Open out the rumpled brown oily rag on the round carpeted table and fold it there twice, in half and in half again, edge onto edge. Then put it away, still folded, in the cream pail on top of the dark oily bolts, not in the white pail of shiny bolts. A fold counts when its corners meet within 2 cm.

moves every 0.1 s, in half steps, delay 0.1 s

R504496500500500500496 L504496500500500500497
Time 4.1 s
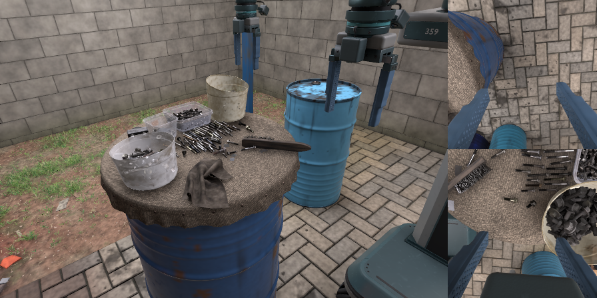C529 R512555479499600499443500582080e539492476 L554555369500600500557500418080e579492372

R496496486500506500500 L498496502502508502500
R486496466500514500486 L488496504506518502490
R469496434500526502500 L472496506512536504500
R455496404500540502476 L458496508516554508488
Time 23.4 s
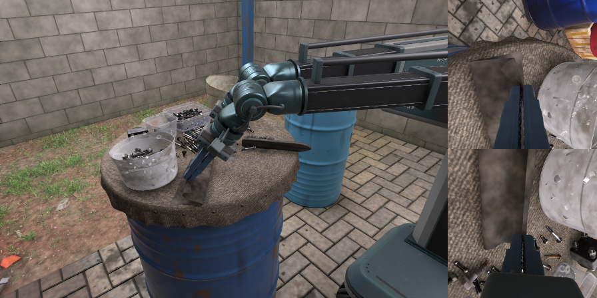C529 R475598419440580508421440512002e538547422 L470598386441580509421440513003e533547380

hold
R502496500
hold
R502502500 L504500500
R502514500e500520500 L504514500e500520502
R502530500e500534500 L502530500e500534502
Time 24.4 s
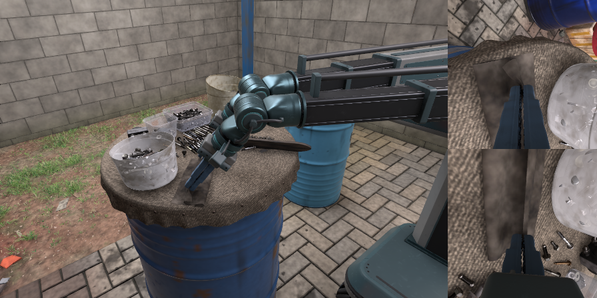C529 R475606419440580508421440512002e538555422 L471606386440580509421440512003e533555380

R504494498
hold
hold
R500496500
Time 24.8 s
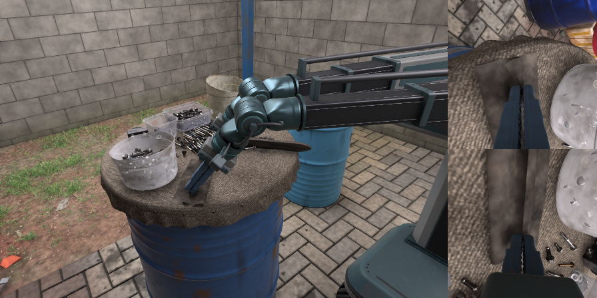C529 R475606419440580508421440512002e538556422 L471606386440580509421440512003e533556380

R492494502 L492496500
R482494502500500502500 L482496502
R478494502 L478496502
R482494502500500502511 L482494502500500500510
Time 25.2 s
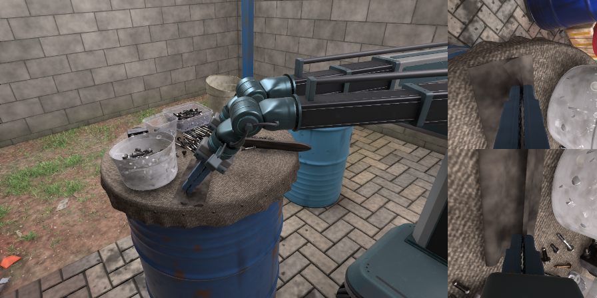C529 R472606420440579508422439512002e536556422 L468607386441580509421440513003e531556381

R492492502
hold
R502494500
hold
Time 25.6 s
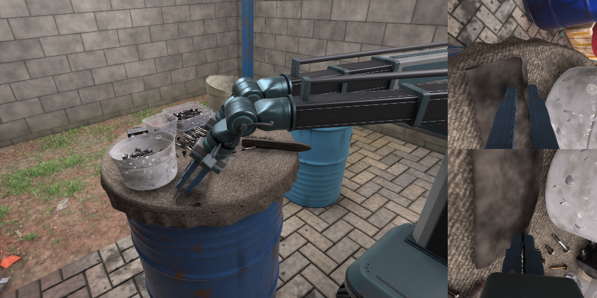C529 R470606420439579508422439512005e534556422 L466607386440580509421440512013e529556381

hold
L500494500
R498494500 L496494500
R494494500 L492494500
R490496502 L488496502
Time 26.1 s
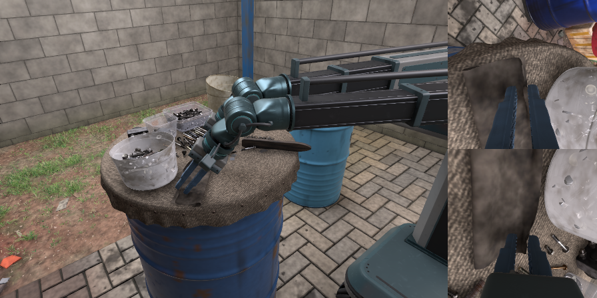C529 R470606420439579508422439512013e533556422 L465606386440580509421440512013e528556381

R490496502 L486494502
R492496502 L488494502
R494494500 L494494500
R498494500
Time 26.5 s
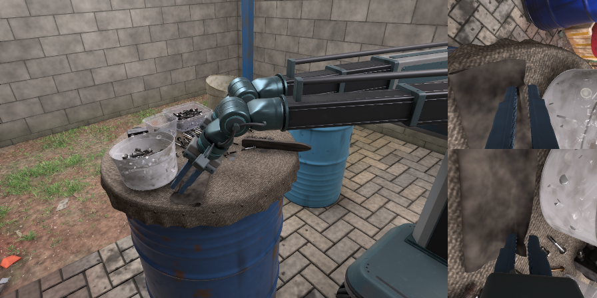C529 R467606420439579508422439512013e531556422 L462607387440580509421440512013e525556381

L502494500
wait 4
R502484500e500490500 L502484500e498490502
R502468500e498472500 L502468500e498472502
R504454500e500460500 L502452500e500460502
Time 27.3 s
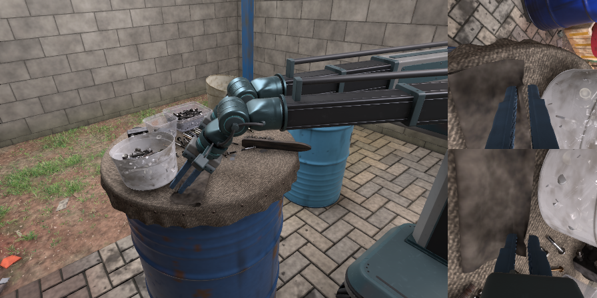C529 R467606420439579508422439512013e530556422 L462606387441580509421440512013e525556381

R504452500e500458500 L504452500e500458500
R502462500e500468498 L502462498e500468500
L502480498
hold
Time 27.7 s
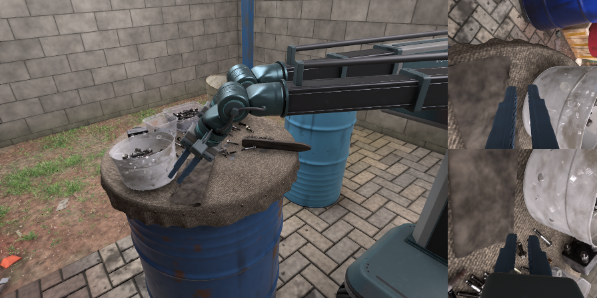C529 R467597420439579508422439512013e530548422 L462598387441580509421440513013e524548381

hold
hold
R504494500498502500500 L506494498
R504496500492510500500 L520494488496498502500
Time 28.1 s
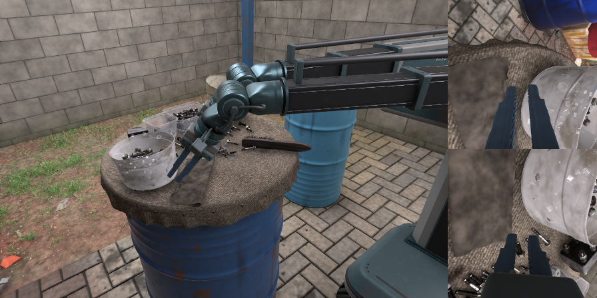C529 R467597420439579508422439512013e530547422 L462598387441580509421440513013e524547381

R506500500482524500504 L538494474494498502500
R508504502470542498500 L564492451492498502500
R510508504460556496507 L585492433490496502500
R512508506454564496500 L597492425488496504500
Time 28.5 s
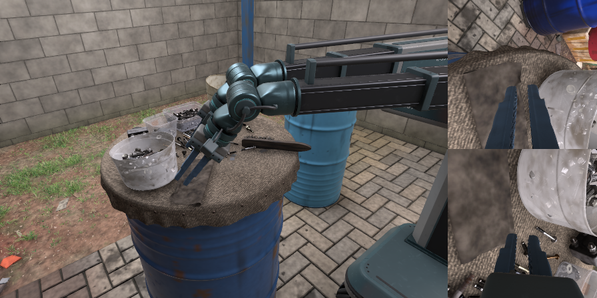C529 R468598421441580508425442533017e530547422 L469598382440580506422439514013e532547379

R512508504454566496503 L597490425486496504500
R512508504456568496500 L597490425486496504500
R510508504456570496503 L597492425486494502500
R512508504458572494500 L593492429488494502500
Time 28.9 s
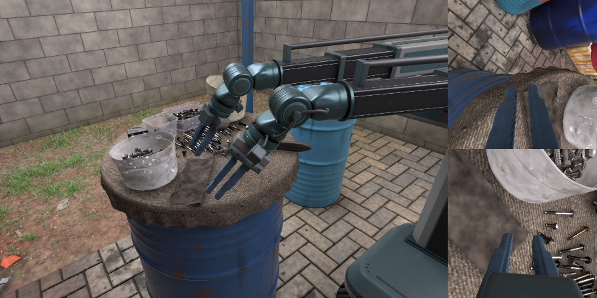C529 R469601422447585507451463579023e528547424 L488596366437578497423439517013e553547370

R512510506460570492503 L583490435490496502500
R512514504462570488500 L562492451492498502500
R510518506466566482500 L542492468494498502500
R506522504478542472500 L520494486
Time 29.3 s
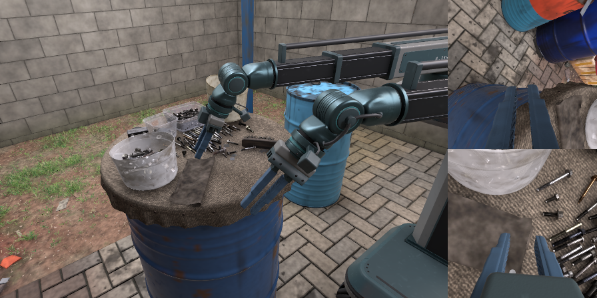C529 R471604423456590506496491600029e524547425 L505595353436576489423439519013e570547364

R504522502490518464500
R502516498496502470500
R502506498498500480500
R508500500498500490500
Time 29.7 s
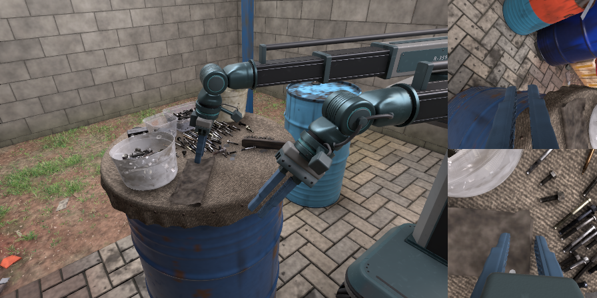C529 R472609423477597504515500599029e512547426 L507595351436576488423439520013e572547363

R514496500
R518496500
R518496500
R516496500
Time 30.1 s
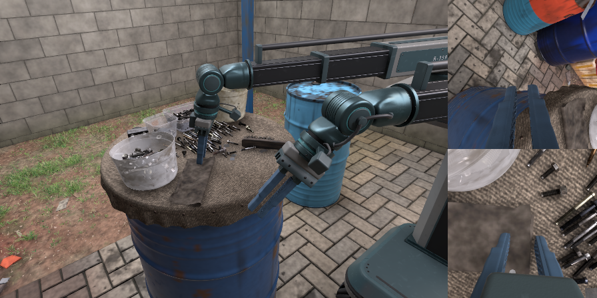C529 R474609423482598503515500599029e511547427 L507595351436576488423439520013e572547363

R512496500
hold
R504496500
hold
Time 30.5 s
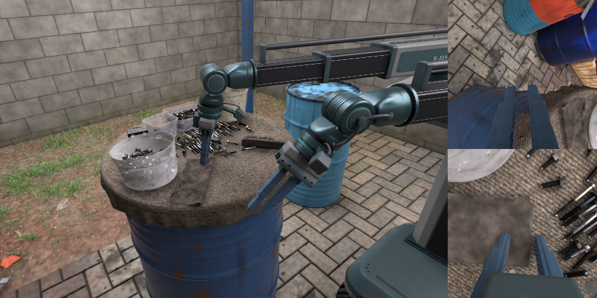C529 R476609423482598503515500599029e513547427 L507595351436576488423439520013e572547363

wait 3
R502498500500500494500
R502500500498500486500
R500502500496500480500
R502500500496500480500
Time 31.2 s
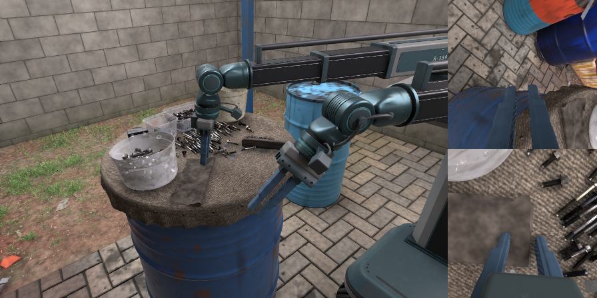C529 R476610423488599502515500599029e511547427 L507595351436576488423439520013e572547363

R502500500498500484500
R502498500500500488500
R506498498
R510498498500500498496
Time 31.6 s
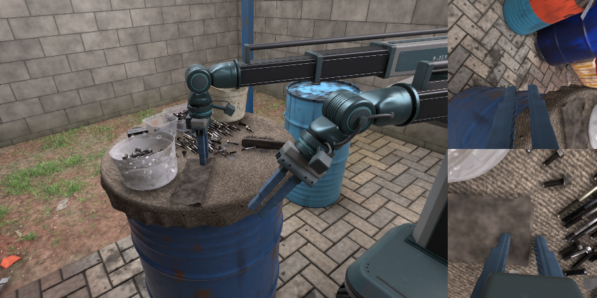C529 R476610423499600500515500599029e503547428 L508595351436576488423439520013e572547363

R514498496
R518498494502498498500
R520498494
R518498496502498498494
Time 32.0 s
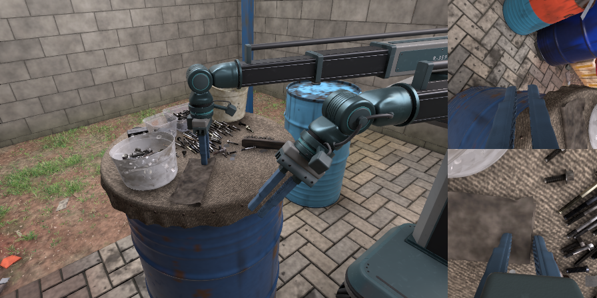C529 R477610423498600499515501599025e504547428 L508595351436576488423439520013e572547363

R514498494
R510498496502500498494 L502498500
R508498492
R506498494502498498495
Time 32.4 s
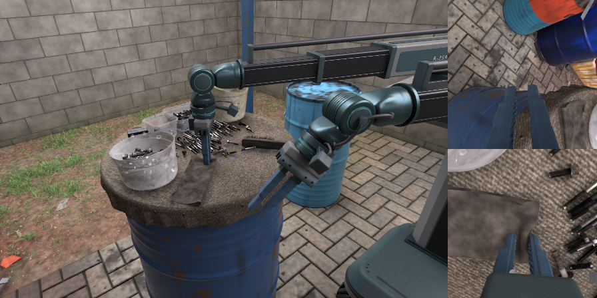C529 R478610421498600499515501599014e505547427 L508595351436576488423439520013e572547363

R506498492502498498500
R506498494502500498497
R506498492
R506498492
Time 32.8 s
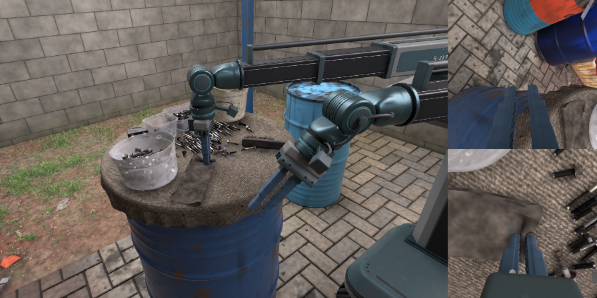C529 R478610421499600500515500599006e505547426 L508595351436576488423439520013e572547363

R506498492
hold
hold
R506498492490498500500
R506496492478498502500
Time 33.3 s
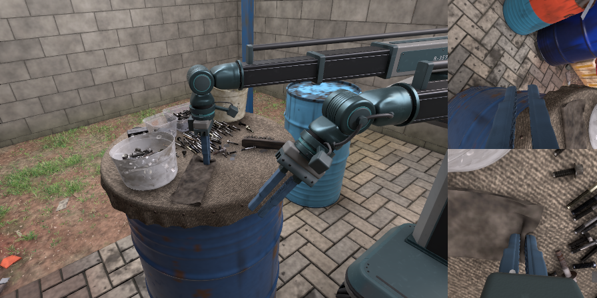C529 R478610420499600500515500599006e505547425 L508595351436576488423439520013e572547363

R504492492466500504500
R504482490458500506500
R502472488452500508500
R500462482452500508500
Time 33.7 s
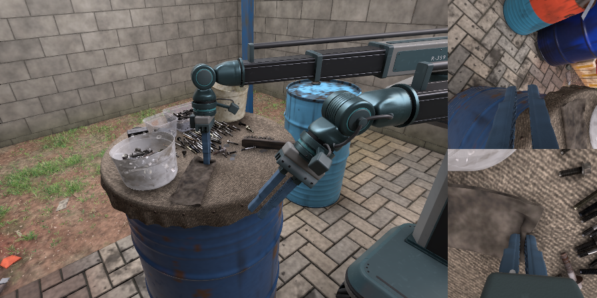C529 R478609419496598480514521597006e507547436 L507595351436576488423439520013e572547363

R496456468454500506500
R494450456454500506500
R491450438460500506500
R487456426468500506500
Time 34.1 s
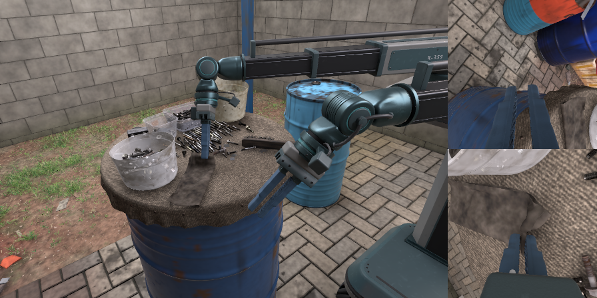C529 R477601413492585449513552585006e509547447 L507595351436576488423439520013e572547363

R485470416482500504500
R485486416
R487502416504500500500
R487514422514500498500
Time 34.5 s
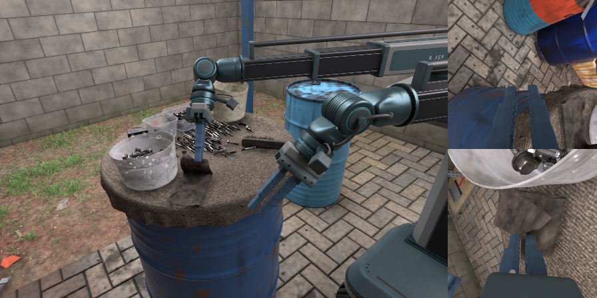C529 R474596397490577437511564576006e507547440 L507595351436576488423439520013e572547363

R487528432526500496500
R489538442536500496500
R494536460538500496500
R498528476536500496500
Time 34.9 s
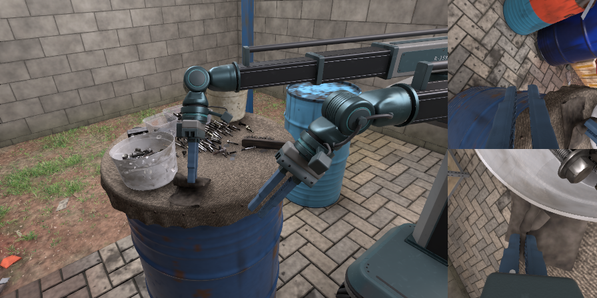C529 R471602382492587451513550586006e502547419 L507595351436576488423439520013e572547363

R500518490526500496500
R502508496518500498510
R502502500508500500507
hold
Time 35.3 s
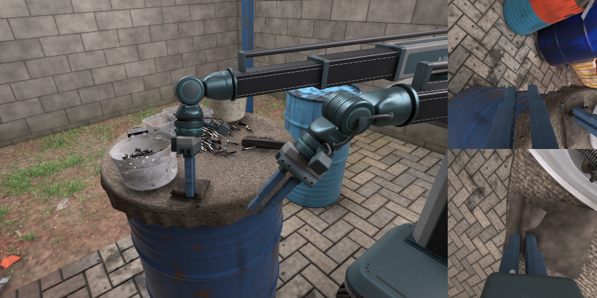C529 R470607379495595469514532594006e499547406 L508595351436576488423439520013e572547363

hold
R502496500500500500500
hold
hold
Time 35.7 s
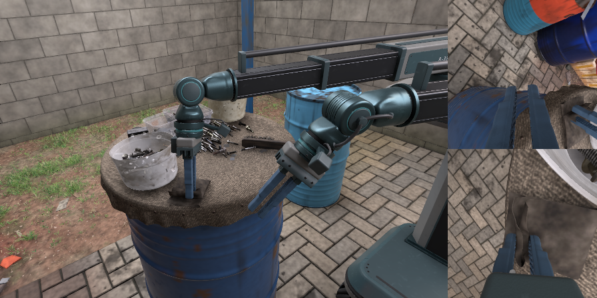C529 R471607379495595470514531594013e499547406 L508595351436576488423439520013e572547363

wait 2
R502496494
R502496488502500500500
R500498482504500500500
R500498482506500500500
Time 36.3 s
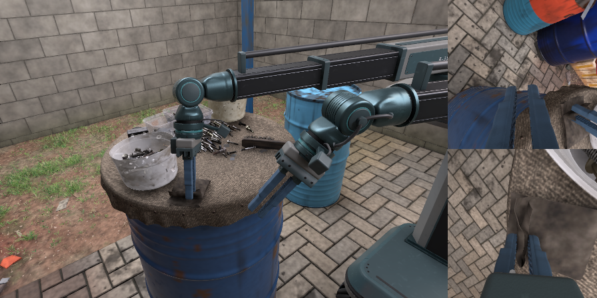C529 R470607378495595470514530594013e499547404 L508595351436576488423439520013e572547363

R500498484506500498500
R500498490
R500492496496500500500
R502484498484500504500
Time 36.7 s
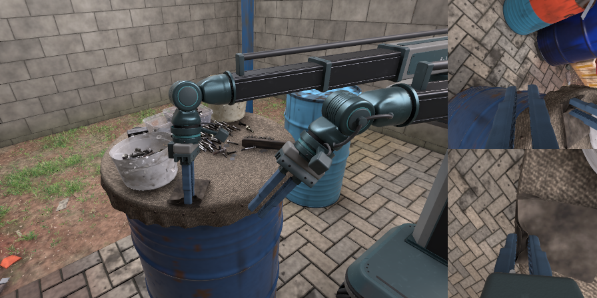C529 R470608375496596474514527595013e498547400 L507595351436576488423439520013e572547363

R504474502472502510500
R504464508466502518504
R506466516478504530500
R508476526496510538507
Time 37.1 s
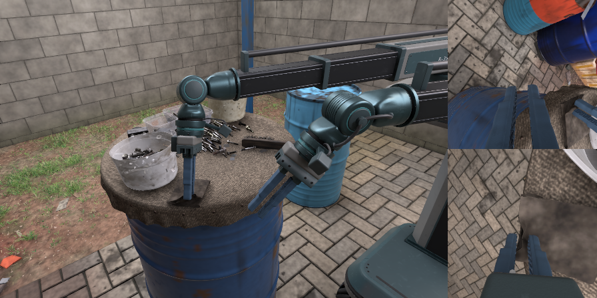C529 R470604375489590458512543589013e502547409 L507595351436576488423439520013e572547363

R510486532514512540500
R510490536526512536505
R508494540534514530500
R508494542538514526504
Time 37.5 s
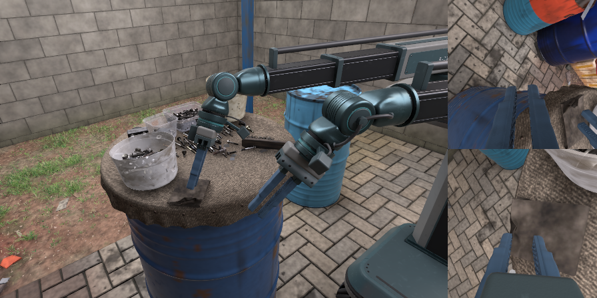C529 R471602381463586465508540591024e520547411 L508595351436576488423439520013e572547363

R508494544542514518500
R510498546542514508504
R510506548536512494500
R510514546528508482500
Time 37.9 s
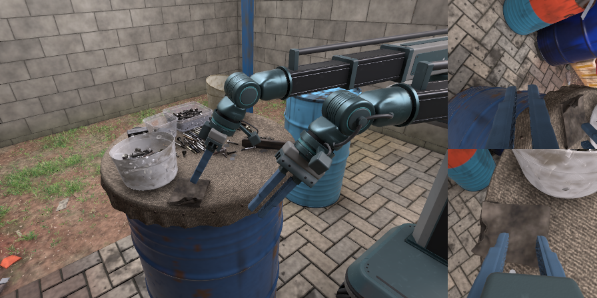C529 R473602390450586494513514598032e529547404 L508595351436576488423439520013e572547363

R508514530514504480500
R506510514504502482500
R504504504
hold
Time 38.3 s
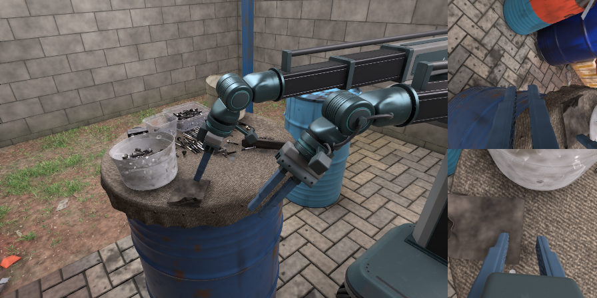C529 R474605397461592507517500598032e523547402 L507595351436576488423439520013e572547363

hold
R500504496498500490500
R498510494496500480500
R492514490496500472500
